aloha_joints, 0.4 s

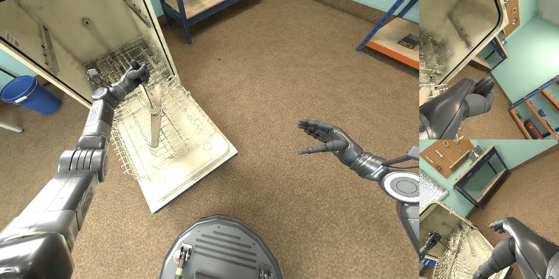R joints 24 44 -3 113 92 -36 37, 561 -191 375, 10 97 -24, 98 -14 -15, 96, tips 15 -12 123, 21 106 124, 4 106 125, -13 107 122, -28 104 102. L joints 73 36 -7 37 121 -56 -8, 783 398 399, 35 -93 -7, -94 -35 1, 0, tips 36 -76 94, 20 -41 68, 5 -37 66, -9 -40 63, -25 -31 59. Torso joints 5. Camera 329 18 799, 38 17 -91, 18 -98 -11
[1.273, 0.623, -0.125, 0.639, 2.119, -0.986, -0.134, 0.00, 0.036, -0.076, 0.094, 0.020, -0.041, 0.068, 0.005, -0.037, 0.066, -0.009, -0.040, 0.063, -0.025, -0.031, 0.059, 0.412, 0.763, -0.061, 1.971, 1.608, -0.624, 0.651, 1.00, 0.015, -0.012, 0.123, 0.021, 0.106, 0.124, 0.004, 0.106, 0.125, -0.013, 0.107, 0.122, -0.028, 0.104, 0.102, 0.005]

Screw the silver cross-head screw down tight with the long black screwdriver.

[1.057, 0.628, -0.149, 1.031, 2.006, -0.297, 0.138, 0.00, 0.033, -0.083, 0.087, 0.021, -0.041, 0.060, 0.005, -0.041, 0.065, -0.013, -0.038, 0.053, -0.025, -0.030, 0.059, 0.411, 0.762, -0.062, 1.969, 1.608, -0.624, 0.649, 1.00, 0.015, -0.012, 0.123, 0.021, 0.106, 0.124, 0.004, 0.106, 0.125, -0.013, 0.107, 0.122, -0.028, 0.104, 0.102, 0.005]
